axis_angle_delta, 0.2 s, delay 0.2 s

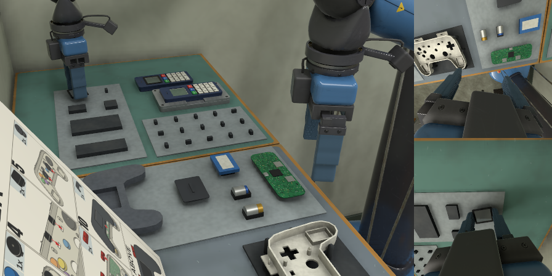R 580 -464 21, 0 0 -100, -21 -98 0, 42. L 494 116 110, 0 0 -100, -71 -71 0, 94. Camera 959 420 448, -56 -65 -51, -76 65 1

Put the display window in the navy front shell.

right position: -1.5 1.3 2.2; rotation: -0.06 -0.10 -0.99 0.8; gripper: 4.0
